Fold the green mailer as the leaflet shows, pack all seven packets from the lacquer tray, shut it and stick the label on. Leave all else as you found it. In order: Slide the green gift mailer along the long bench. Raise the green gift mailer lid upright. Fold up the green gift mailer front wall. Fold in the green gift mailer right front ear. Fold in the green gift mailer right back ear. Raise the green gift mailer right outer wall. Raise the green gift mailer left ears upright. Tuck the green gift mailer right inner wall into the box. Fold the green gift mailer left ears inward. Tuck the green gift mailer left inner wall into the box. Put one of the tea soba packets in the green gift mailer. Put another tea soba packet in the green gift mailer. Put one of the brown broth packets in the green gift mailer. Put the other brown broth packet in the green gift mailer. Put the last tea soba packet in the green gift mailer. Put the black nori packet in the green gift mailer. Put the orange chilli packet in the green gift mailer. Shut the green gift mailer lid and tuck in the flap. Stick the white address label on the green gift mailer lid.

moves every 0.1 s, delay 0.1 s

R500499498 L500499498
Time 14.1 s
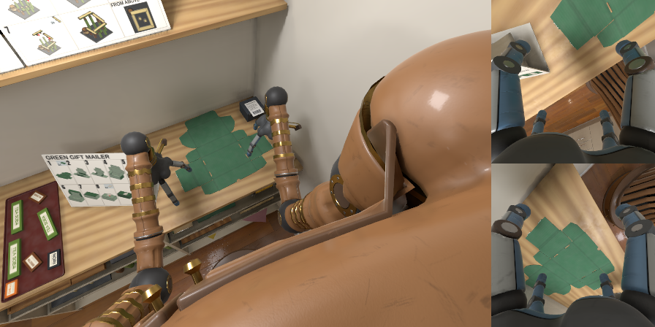C561 R527712395500600500416500446195t500390679i609500679m500609679r391500679e539674296 L414710344500600500584500554196t500610679i610500679m500390679r390500679e435670246 E467561

B499504496
B498514485
R499498498 B497528471
B495541458
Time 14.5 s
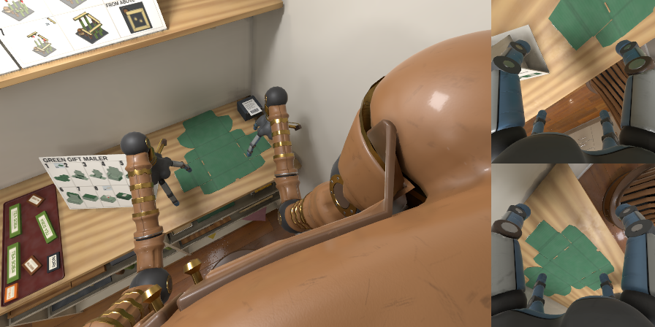C561 R526713394500600499416499446195t500390679i609500679m500609679r391500679e538674296 L413710343499600499584501554196t500610679i610500679m500390679r390500679e434670244 E467561

B494551449
B494558443
B494560440
B494558440
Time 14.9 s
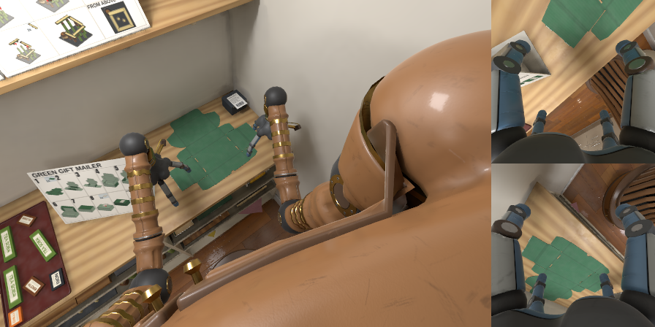C561 R526712395500600500416500446195t500390679i609500679m500609679r391500679e539674297 L414710344500600500584500554196t500610679i610500679m500390679r390500679e435670247 E467561

B495552445
B496544454
B497532466
B498519480
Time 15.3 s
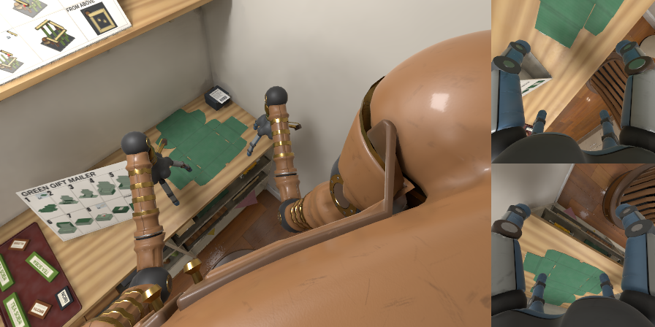C561 R527712396500600500416500446195t500390679i609500679m500609679r391500679e540674298 L415710344500600500584500554196t500610679i610500679m500390679r390500679e436670247 E467561

hold
L503499501
hold
hold
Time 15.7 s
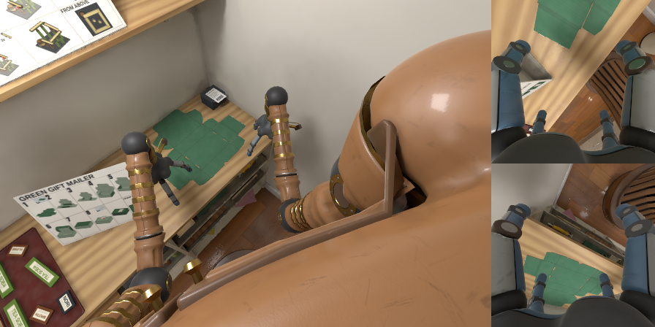C561 R527712395500600500416500446195t500390679i609500679m500609679r391500679e539674296 L414710344500600500584500554196t500610679i610500679m500390679r390500679e435670246 E467561

hold
hold
hold
hold
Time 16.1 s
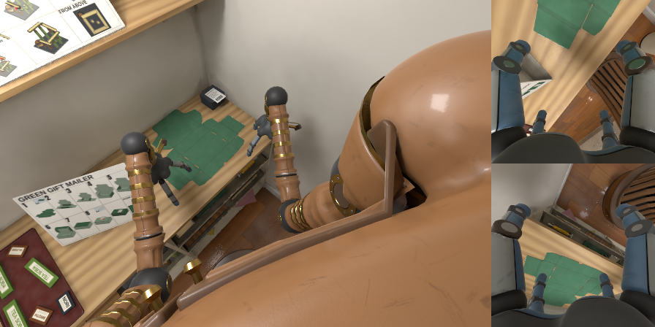C561 R527712395500600500416500446195t500390679i609500679m500609679r391500679e539674296 L414710344500600500584500554196t500610679i610500679m500390679r390500679e435670246 E467561

hold
E501500
E514498
E541495
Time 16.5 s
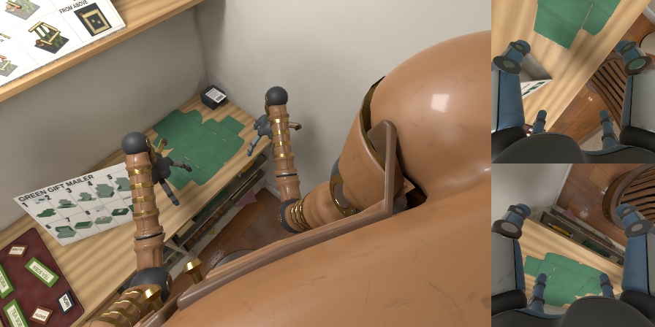C561 R529712395500600500415500447195t500390679i609500679m500609679r391500679e540674296 L416710345500600500585500553196t500610679i610500679m500390679r390500679e435670247 E468561

E574492
E599489
E606488
E593490
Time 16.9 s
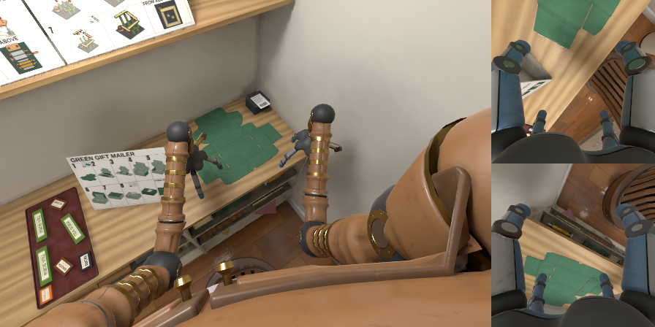C558 R584713373500600500402500481195t500390679i609500679m500609679r391500679e559674276 L460711367500600500598500519196t500610679i610500679m500390679r390500679e444670268 E489559

E563493
hold
hold
hold
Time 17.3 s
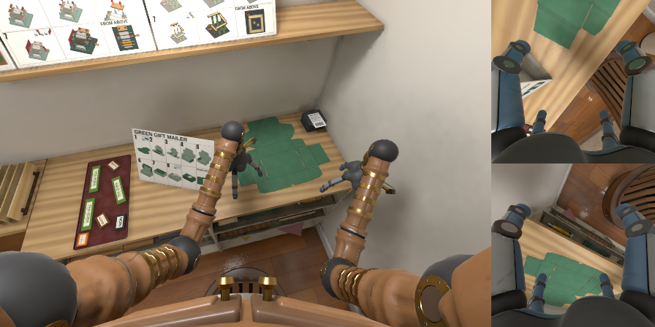C557 R611713351500600500400500502195t500390679i609500679m500609679r391500679e566675263 L489711371500600500600500498196t500610679i610500679m500390679r390500679e452671279 E501557

hold
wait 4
L500497500
L501494502501500499500
L503491503502501498500
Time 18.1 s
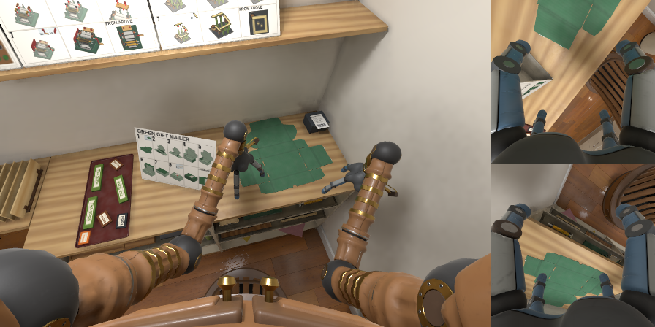C557 R612713351500600500400500502195t500390679i609500679m500609679r391500679e567675262 L491710372500600500600500498196t500610679i610500679m500390679r390500679e452671280 E501557

L504489504502501498500
L506486506503501498500e499497509
L508483507503502497500e497497511
L508480508504502497500e498496511
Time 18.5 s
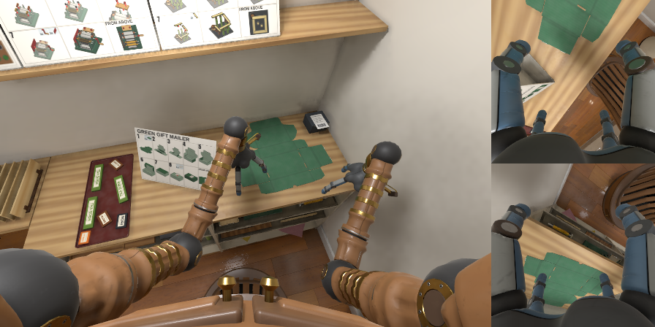C557 R612713351500600500400500502195t500390679i609500679m500609679r391500679e567675262 L494704375503600504600497495196t500610679i610500679m500390679r390500679e452670282 E501557

L509477509504502497500e499496511
L509475509505502496500e499496513
L510472509505503496500e497496514
L510470509505504496500e496494515
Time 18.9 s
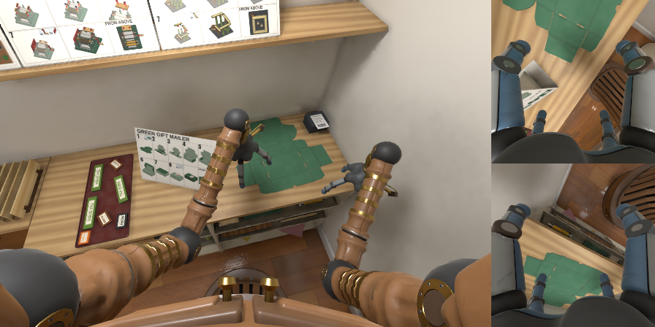C557 R612713350500600500400500502195t500390679i609500679m500609679r391500679e567675262 L499693380509599511599492491196t500610679i610500679m500390679r390500679e451668287 E501557

L510468510506504496500e496493516
L510467509506504496500e494494516
L509466507506504496500e492494517
L509464506507505496500e491493518
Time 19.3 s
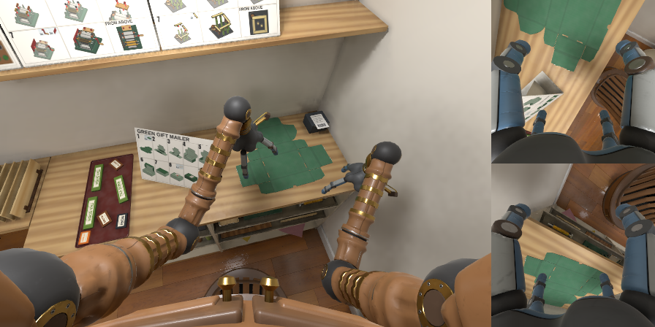C557 R612713350500600500400500502195t500390679i609500679m500609679r391500679e567675262 L503679384515597519598488484196t500610679i610500679m500390679r390500679e449666293 E501557

L509464505507506497500e489492519
L508463504507508497500e488490521
L507462503507509497500e486489522
L507460502508511497500e483487524
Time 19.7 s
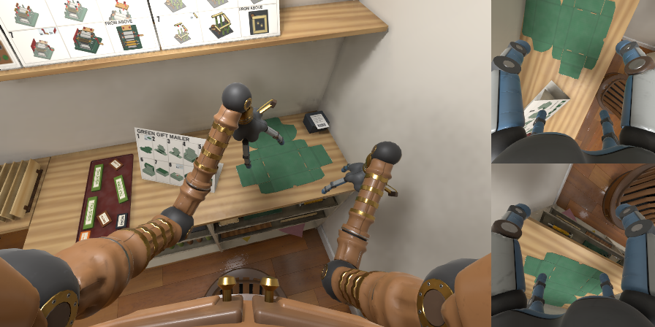C557 R612713350500600500400500502195t500390679i609500679m500609679r391500679e567675262 L508663387521594528595487472196t500610679i610500679m500390679r390500679e444662302 E501557

L508458502509514499500e480483527
L507458501509517500500e479480530
L505460500509519501500e477478530
L504463499508520502500e476477530
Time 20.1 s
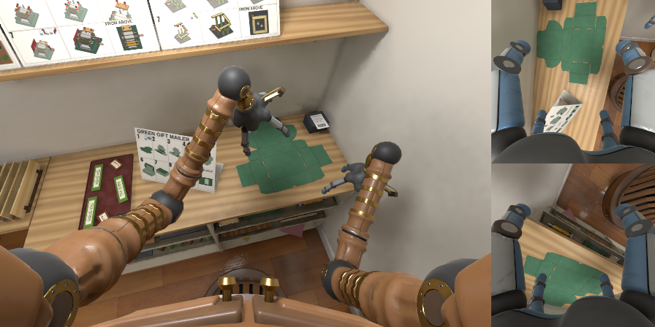C557 R612713350500600500400500502195t500390679i609500679m500609679r391500679e567675262 L511647388528590534587492452196t500610679i610500679m500390679r390500679e437656310 E501557

L503466499508521503500e476475529
L501469498508521504500e476474527
L499472496507521505500e475472525
L497475494506520506500e474471523
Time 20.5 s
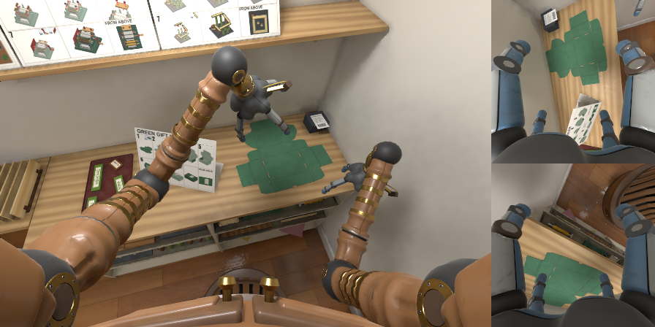C557 R612713350500600500400500502195t500390679i609500679m500609679r391500679e567675262 L513633387533587536568505427196t500610679i610500679m500390679r390500679e427646322 E501557

L495479493506520506500e473471521
L494482491505520507500e473470519
L491485490504520508500e473469517
L489488489503519508500e472468515
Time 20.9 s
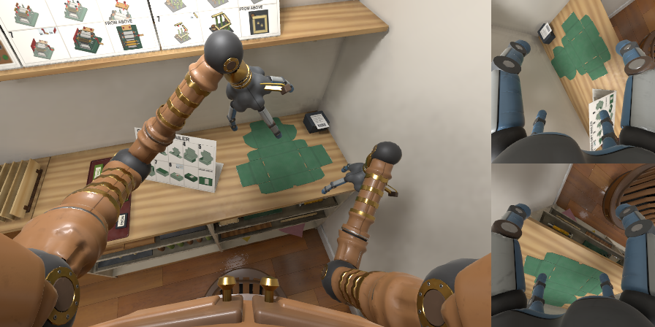C557 R612713350500600500400500502195t500390679i609500679m500609679r391500679e567675262 L511625384534588534538520410196t500610679i610500679m500390679r390500679e412630333 E501557

L487492488502518508500e472469512
L485494488502518509500e473469510
L483496487501517509500e475467509
L482498486499516509500e474468507
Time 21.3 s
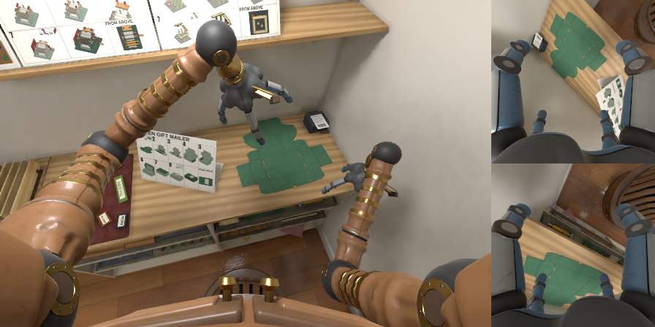C557 R612713350500600500400500502195t500390679i609500679m500609679r391500679e567675261 L505622379530591529509527404196t500610679i610500679m500390679r390500679e400616338 E501557

R499499499 L480500486498515509500e475469505
L479502487498514509500e476470503
L478503486498513509500e477471501
L478503486497512509500e478472500
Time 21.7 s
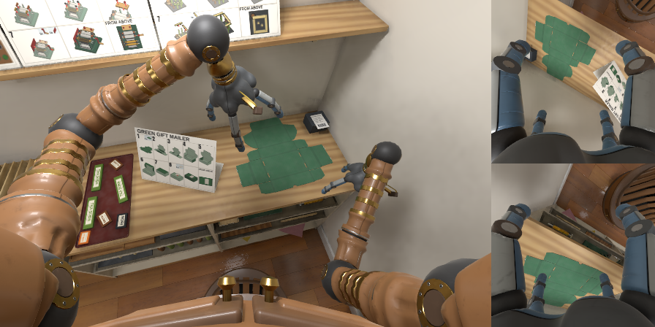C557 R612713350500600500400500502195t500390679i609500679m500609679r391500679e567675262 L497623374523595522488526404196t500610679i610500679m500390679r390500679e392606339 E501557

L478504486496511508500e480473499
L478504486496510508500e480474498
L478504487496509507500e482475497
L478504487495508507500e484477497
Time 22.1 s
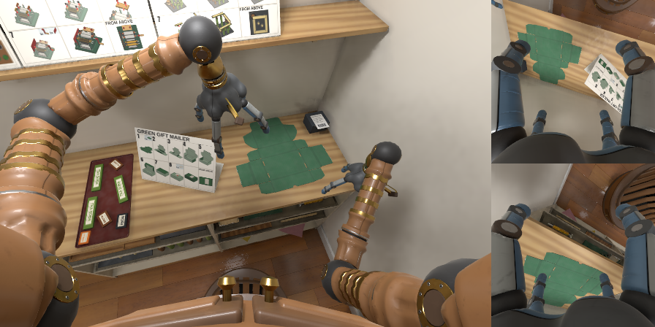C557 R612713350500600500400500502195t500390679i609500679m500609679r391500679e567675262 L487626368514598515469519407196t500610679i610500679m500390679r390500679e382594339 E501557

L479504487495507506500e488478497
L481503488495506505500e488481496
L483503489496505505500e491483497
L484502490496504504500e490485496
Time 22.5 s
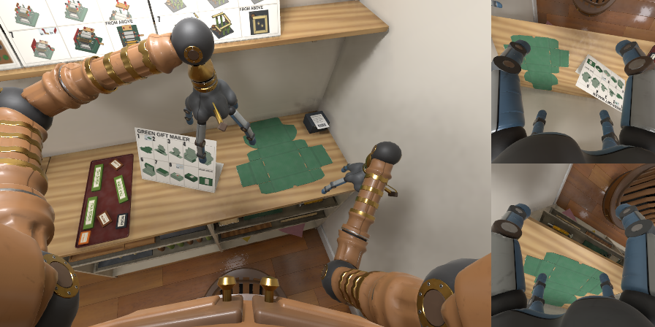C557 R612713350500600500400500502195t500390679i609500679m500609679r391500679e567675262 L477628362506600507457509410196t500610679i610500679m500390679r390500679e374583336 E501557

L486502491496504504500e492486497
L488501492497503503500e493488497
L491501493497503503500e496490499
L492500494e498492499
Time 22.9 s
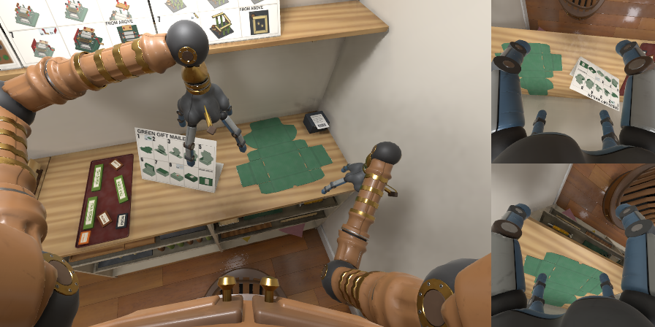C557 R612713350500600500400500502195t500390679i609500679m500609679r391500679e567675262 L472629359502600502453503412196t500610679i610500679m500390679r390500679e371578335 E501557

L494500495499501501500e497496498
L497500496499501501500
hold
hold
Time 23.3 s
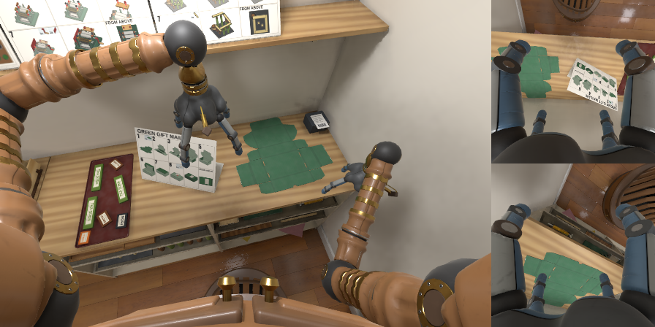C557 R612713350500600500400500502195t500390679i609500679m500609679r391500679e567675262 L470629358500600500451500413196t500610679i610500679m500390679r390500679e370576334 E501557

hold
hold
L500499498
L499499497
hold
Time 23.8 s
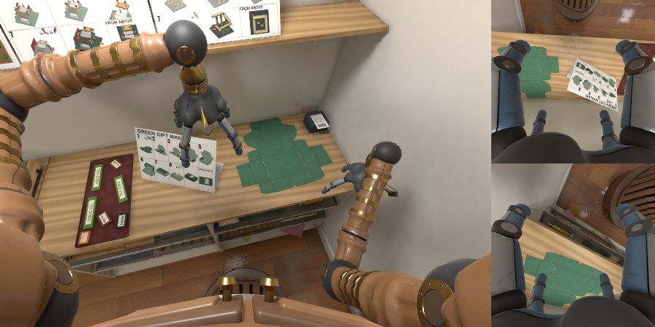C557 R612713350500600500400500502195t500390679i609500679m500609679r391500679e567675262 L470629358500600500451500413196t500610679i610500679m500390679r390500679e370576334 E501557

L500499498
hold
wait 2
R499498501
R497497505501500500500
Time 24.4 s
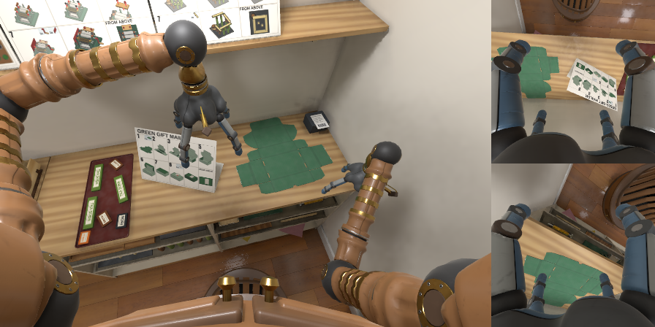C557 R612713350500600500400500502195t500390679i609500679m500609679r391500679e567675262 L470629358500600500451500413196t500610679i610500679m500390679r390500679e370576334 E501557

R495495509502500501500
R493493514503500501500
R490491519504499501500
R487489524504499502500
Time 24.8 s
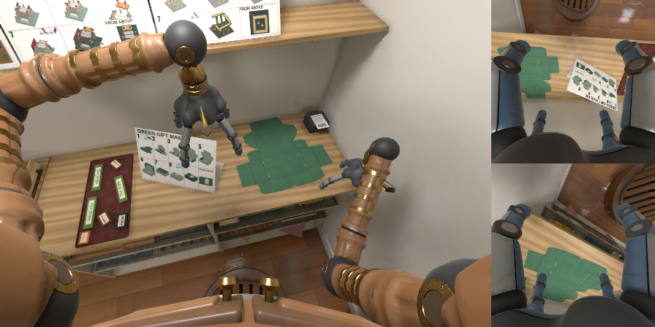C557 R610711356499600503400499502195t500390679i609500679m500609679r391500679e568674264 L470629358500600500451500413196t500610679i610500679m500390679r390500679e370576334 E501557

R485486528505500502500
R483484531505500503500e508494518
R481481533506499503500e510493520
R479479535506499503500e509493522
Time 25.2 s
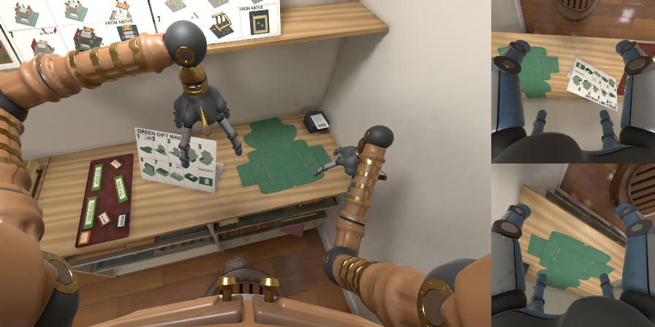C557 R602704371495599511400495501195t500390679i609500679m500609679r391500679e570672272 L470629358500600500451500413196t500610679i610500679m500390679r390500679e370576334 E501557

R475476537507499504500e508492524
R474473539507499504500e509490525
R471472539507499504500e510489527
R470470538507499504500e511488528
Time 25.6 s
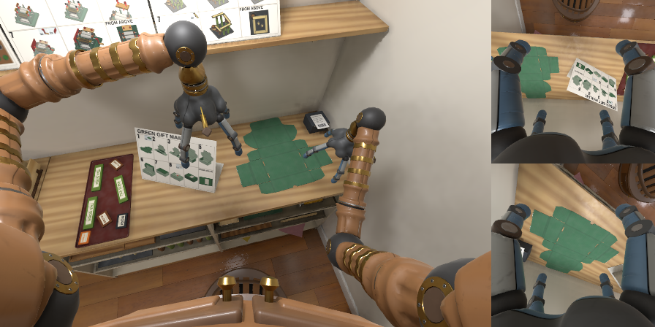C557 R590693389490598520401490499195t500390679i609500679m500609679r391500679e574668283 L470629358500600500451500413196t500610679i610500679m500390679r390500679e370576334 E501557

R468468537506499505500e511486528
R467467535506498505500e512484529
R465466533505498505500e513483529
R465466531505499505500e514482530
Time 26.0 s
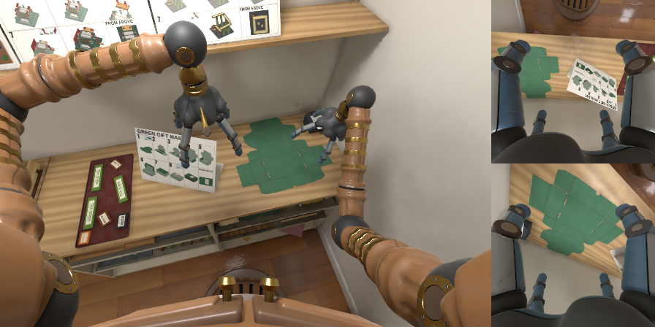C557 R577681403484595526401485496195t500390679i609500679m500609679r391500679e578664291 L470629357500600500451500413196t500610679i610500679m500390679r390500679e370576334 E501557

R465466528504499505500e515480529
R465467524503499504500e515478529
R466469521502499504500e516476528
R467472518501499504500e516475527
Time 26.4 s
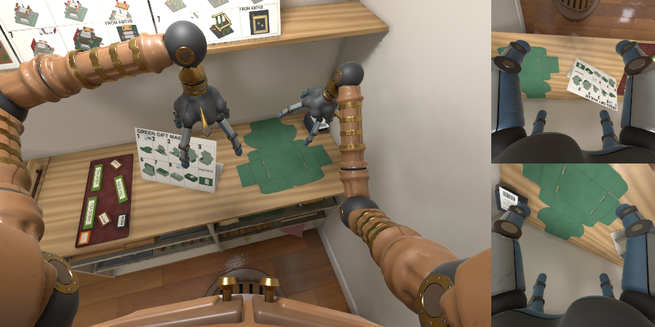C557 R559665417478593530402479494195t500390679i609500679m500609679r391500679e586653306 L470629357500600500451500413196t500610679i610500679m500390679r390500679e370576334 E501557

R469474514500499503500e516474527
R471477511499500503500e517473526
R475479508498501503500e517472524
R478483506497501502500e517470523
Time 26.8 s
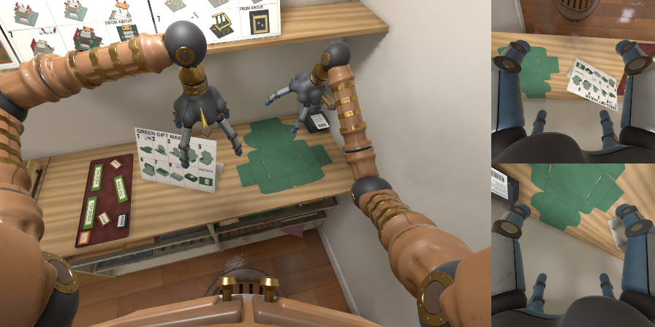C557 R546655423476593528403476495195t500390679i609500679m500609679r391500679e593642317 L470629357500600500451500413196t500610679i610500679m500390679r390500679e370576333 E501557

R481486504496502501500e516469521
R485489501496503500500e516469520
R488491499495504500500e516469518
R492495498494504499500e515469517
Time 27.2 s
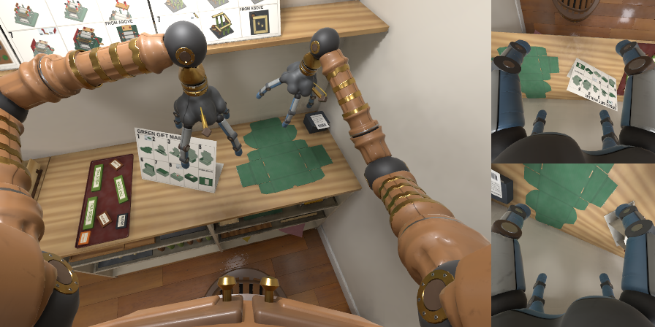C557 R539651424478595523403477502195t500390679i609500679m500609679r391500679e600629325 L470629357500600500451500413196t500610679i610500679m500390679r390500679e370576333 E501557

R497497498494505499500e514469515
R500498497494506498500e513470514
R503499496494507498500e512470513
R506501496494507498500e512471511
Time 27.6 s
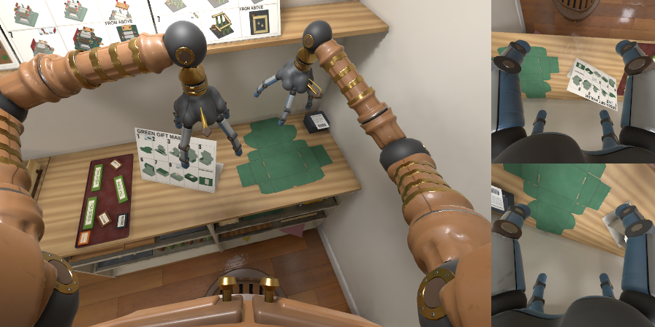C557 R538650423483597516403481513195t500390679i609500679m500609679r391500679e607616330 L470629357500600500451500413196t500610679i610500679m500390679r390500679e370576333 E501557

R509502496494507497500e511470510
R511502496494508497500e509472509
R513502496495508497500e508475507
R514502495495508497500e507477506
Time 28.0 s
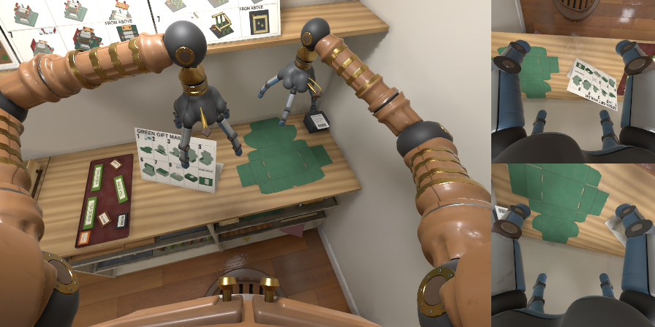C557 R543652422489599510404487526195t500390679i609500679m500609679r391500679e612605333 L470629357500600500451500413196t500610679i610500679m500390679r390500679e370576333 E501557

R514502495496508497500e506478506
R514502496496507497500e505478506
R515501496496507497500e503480506
R514500497497507497500e502482505
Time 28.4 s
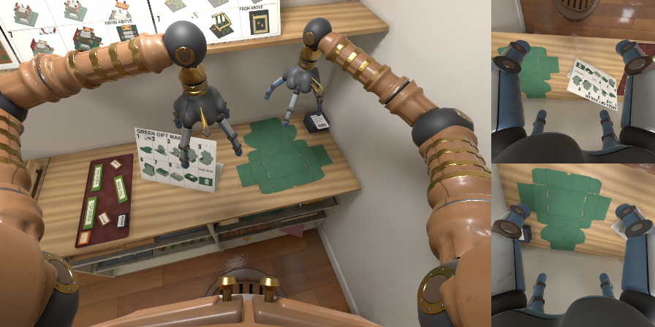C557 R549653420495600504408494538195t500390679i609500679m500609679r391500679e616596334 L470629357500600500451500413196t500610679i610500679m500390679r390500679e370576333 E501557

R513501497497506497500e501485504
R511500497498505498500e500488504
R509500497498504498500e499490503
R508500497498503498500e498492503
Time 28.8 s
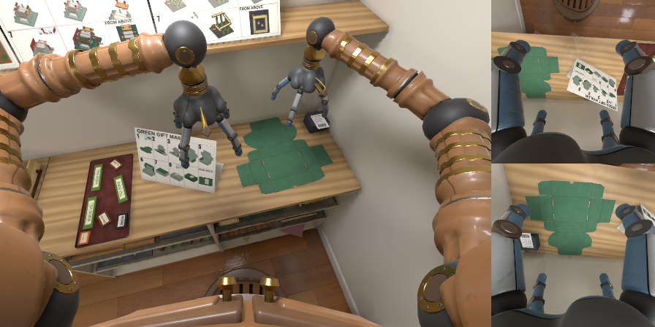C557 R555654419499600501411498545195t500390679i609500679m500609679r391500679e618590334 L470629357500600500451500413196t500610679i610500679m500390679r390500679e370576333 E501557

R506500498499503499500e498494503
R503499498
hold
hold
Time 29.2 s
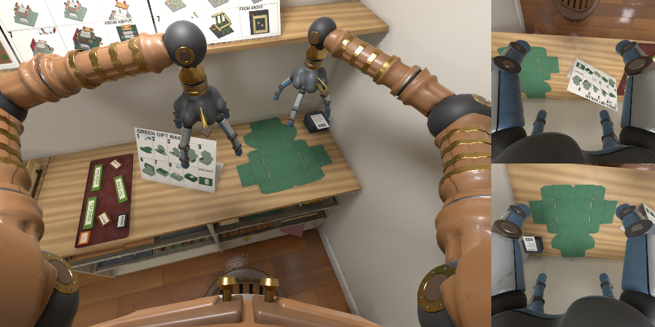C557 R556654419500600500412500548195t500390679i609500679m500609679r391500679e619589334 L470629357500600500451500413196t500610679i610500679m500390679r390500679e370576333 E501557

hold
hold
R500499498
R500498497
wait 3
R500500499 L500501499
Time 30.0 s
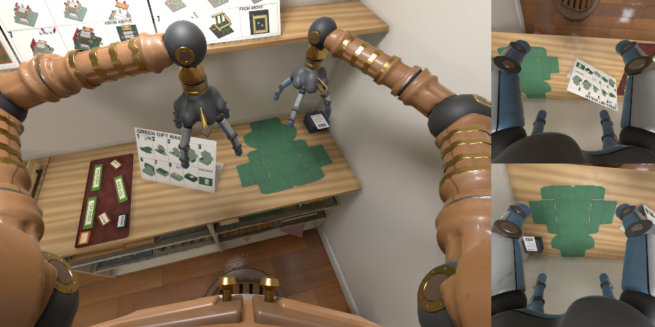C557 R556654419500600500412500548195t500390679i609500679m500609679r391500679e619589334 L470629357500600500451500413196t500610679i610500679m500390679r390500679e370576333 E501557

R500503499e495503503 L500503499e501505501
R500507498e495508503 L500507498e501509501
R500511498e495512503 L500511498e501512501
R500514499e495515503 L500514499e501515501
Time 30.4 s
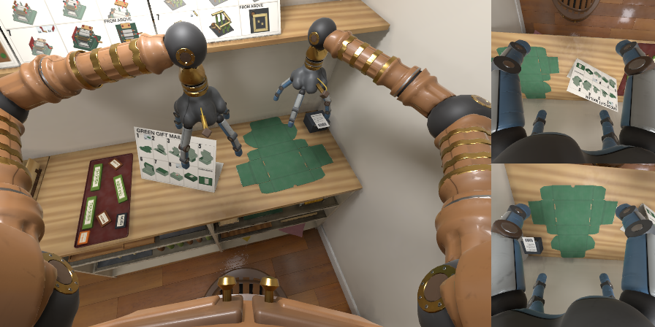C557 R556655419500600500412500548195t500390679i609500679m500609679r391500679e619589334 L470630357500600500451500413196t500610679i610500679m500390679r390500679e370576333 E501557

R500517499e495517503 L500517499e501518501
R500520498e495519503 L500520498e501521500
R500519498e495518503 L500519498e501520500
R500515498e495516503 L500516498e501517501
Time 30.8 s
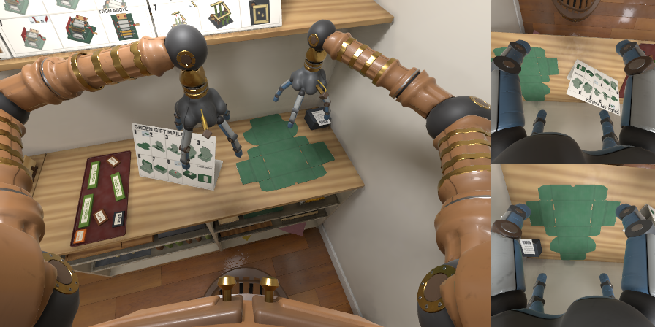C557 R556656419500600500412500548195t500390679i609500679m500609679r391500679e619589334 L470631357500600500451500413196t500610679i610500679m500390679r390500679e370576333 E501557

R500513498e496515503 L500514498e501515501
R500515499e495516503 L500515498e500517502
R500517499e495518504 L500516499e501519501
R499518499e495519503 L500518499e501520501
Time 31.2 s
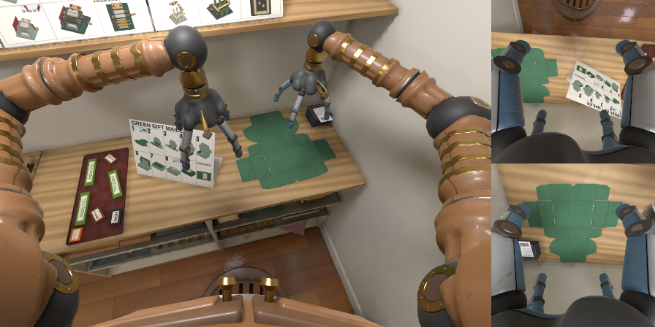C557 R556656419500600500412500548195t500390679i609500679m500609679r391500679e619590334 L470631357500600500451500413196t500610679i610500679m500390679r390500679e370577333 E501557

R500517499e495518503 L500518499e501519501
R500516498e496517503 L500517499e501518501
R500516498e496518503 L500516498e501519501
R500516498e495519503 L500516498e501519501
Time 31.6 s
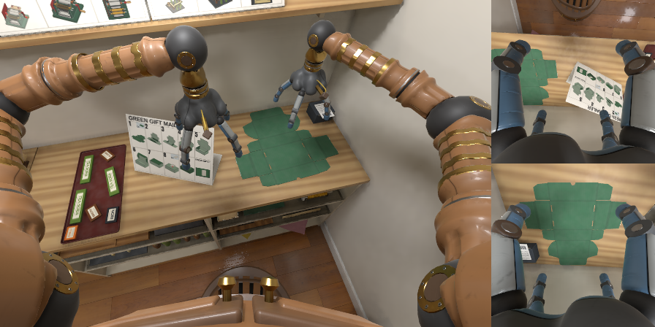C557 R556656419500600500412500548195t500390679i609500679m500609679r391500679e619590334 L470631357500600500451500413196t500610679i610500679m500390679r390500679e370577333 E501557

R500515499e495517503 L500515498e501517501
R500516499e495517503 L500516499e501518501
R500516498e496517503 L500516499e501518501
R500517498e496517503 L500517499e501518501
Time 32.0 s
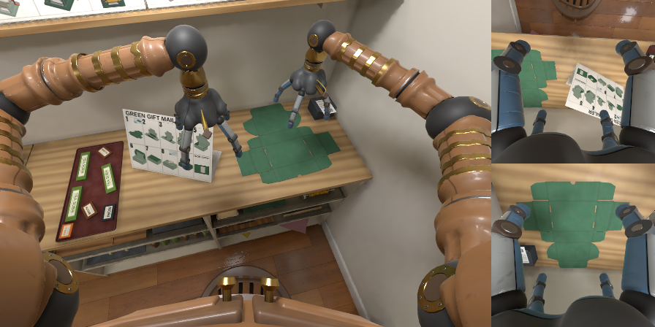C557 R556656419500600500412500548195t500390679i609500679m500609679r391500679e619589334 L470631357500600500451500413196t500610679i610500679m500390679r390500679e370576333 E501557

R500516499e496517503 L500516499e501518501
R500518499e495519503 L500519498e501520501
R500517498e495519503 L500518498e501519501
R500515498e496517503 L500516499e501518501
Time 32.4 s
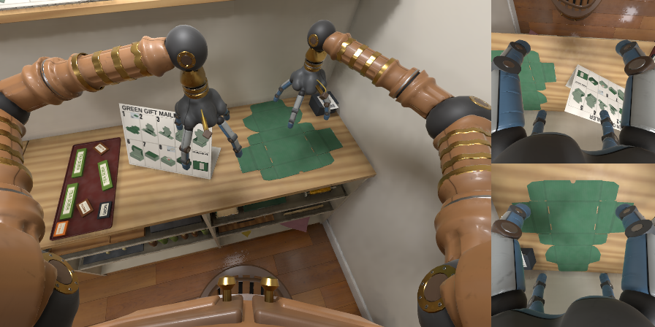C557 R556656419500600500412500548195t500390679i609500679m500609679r391500679e619590334 L470631357500600500451500413196t500610679i610500679m500390679r390500679e370577333 E501557

R500516499e496517503 L500516499e501518501
R500518499e495519503 L500518498e501520501
R500517499e495518503 L500517499e501519501
R500515499e496517503 L500515499e501517501
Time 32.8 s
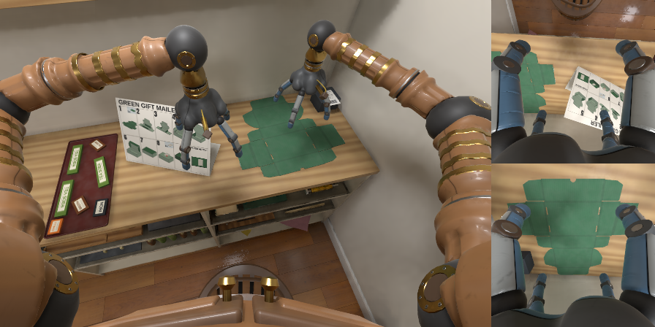C557 R556656419500600500412500548195t500390679i609500679m500609679r391500679e619590334 L470631357500600500451500413196t500610679i610500679m500390679r390500679e370577333 E501557

R500518498e496519503 L500518499e501519501
R500519498e496520503 L500519498e501521500
R500516499e496518503 L500517498e501519501
R500517499e496519503 L500518499e501520501
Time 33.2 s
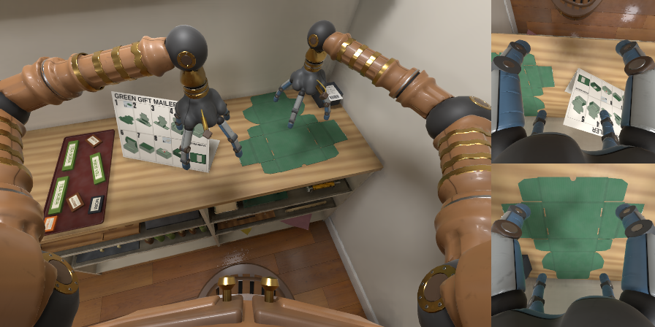C557 R556656419500600500412500548195t500390679i609500679m500609679r391500679e619589334 L470631357500600500451500413196t500610679i610500679m500390679r390500679e370576333 E501557

R499520498e496521503 L500520499e501522500
R500519498e496521503 L500519499e501521500
R500518499e496520503 L499518499e501520500
R500518499e496520503 L500519498e501521501
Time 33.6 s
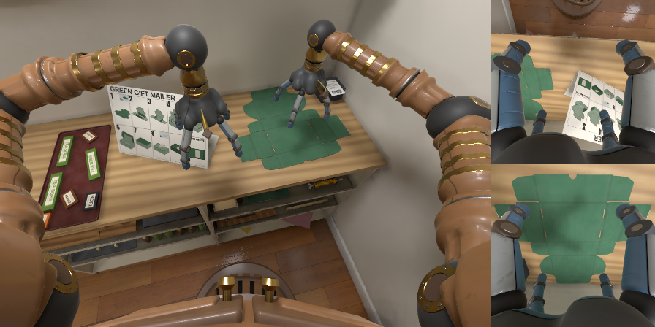C557 R556656419500600500412500548195t500390679i609500679m500609679r391500679e619590335 L470631357500600500451500413196t500610679i610500679m500390679r390500679e370577333 E501557

R500520499e496521503 L500520498e501522501
R500521499e496522503 L500521499e501523501
R500522499e496523502 L500522499e501523500
R500519499e496520502 L500519499e501521501
